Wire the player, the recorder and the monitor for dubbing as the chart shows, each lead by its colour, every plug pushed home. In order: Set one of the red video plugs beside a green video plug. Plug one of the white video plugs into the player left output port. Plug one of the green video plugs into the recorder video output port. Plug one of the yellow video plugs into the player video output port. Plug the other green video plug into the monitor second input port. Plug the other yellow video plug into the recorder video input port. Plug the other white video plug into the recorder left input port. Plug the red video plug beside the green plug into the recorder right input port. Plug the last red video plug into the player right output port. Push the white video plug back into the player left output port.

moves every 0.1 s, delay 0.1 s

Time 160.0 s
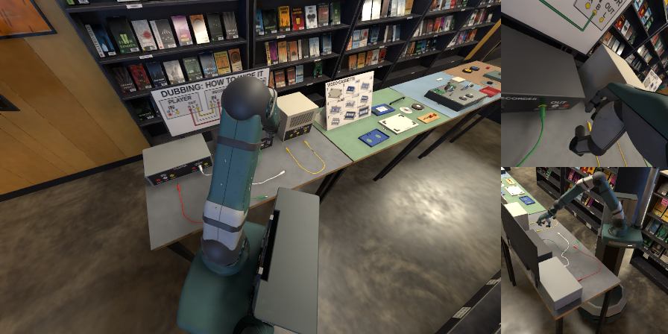C551 R528658420500600500533500594019t517523607i517570608m507544574e500549328 E425552

B513499449
B510499462
R500500500 B507500475
R499500500 B504500488
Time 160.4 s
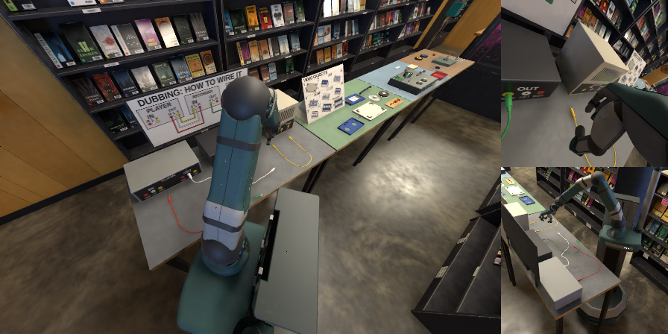C551 R528658420500600500533500594019t517523607i517570608m507544574e500549328 E425552

hold
hold
hold
R501505504500501501500
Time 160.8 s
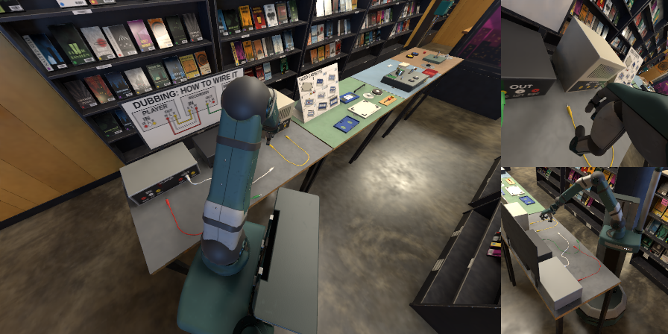C551 R527658421500600500533500594019t517523607i517570608m507544574e499549328 E425552

R503511508501502502500
R505518513501504502500
R506522515502504503500
R508525518502505503500
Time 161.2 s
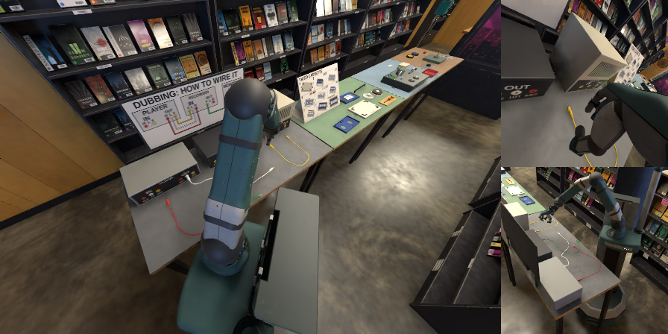C551 R528662423498600501536500593019t517523607i517570608m507544574e501552332 E425552

R510527521502506503500
R511529523503506504500
R509529523503506504500
R507527521503506504500
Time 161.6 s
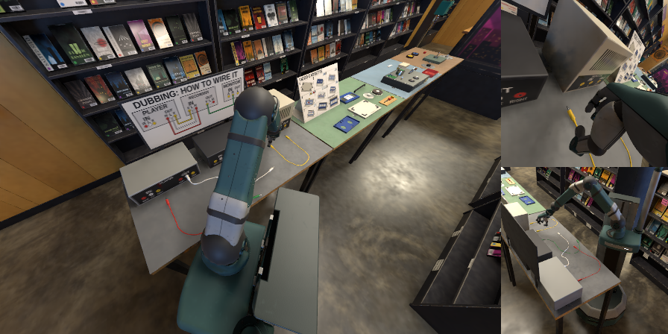C551 R532673432493600504543500590019t517523607i517570608m507544574e505561341 E425552

R506524518502505503500
R506519514502504502500
R506514510502503502500
R504508505
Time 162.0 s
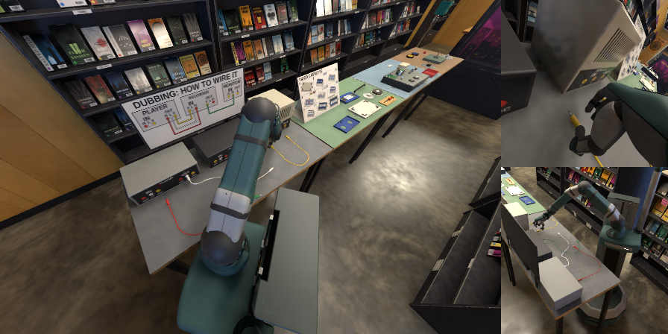C551 R534683440489599507549500587019t517523607i517570608m507544574e507571349 E425552

hold
R500500500
R500499500500500500500
hold
R500500500
